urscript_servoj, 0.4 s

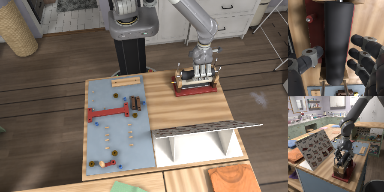R joints -10 32 41 111 -50 55 56, 452 340 130, 9 -2 -100, 100 0 9, 54, tips 0 -39 175, 30 38 178, 0 38 178, -30 38 178. Torso joints 806. Base. Camera 1158 -5 1055, -54 4 -84, 13 99 -4
servoj([-0.1672, 0.5601, 0.7201, 1.9307, -0.8644, 0.9523, 0.9839])
rq_move(165)
set_thumb([0.000, -0.039, 0.175])
set_index([0.030, 0.038, 0.178])
set_middle([0.000, 0.038, 0.178])
set_ring([-0.030, 0.038, 0.178])
set_torso([0.806])
set_base([0.000, 0.000, 0.0000])

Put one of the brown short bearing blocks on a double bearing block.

servoj([-0.1628, 0.5516, 0.7248, 1.9282, -0.8583, 0.9620, 0.9732])
rq_move(161)
set_thumb([0.000, -0.041, 0.176])
set_index([0.030, 0.040, 0.178])
set_middle([0.000, 0.039, 0.178])
set_ring([-0.030, 0.039, 0.178])
set_base([0.000, 0.000, -0.0001])
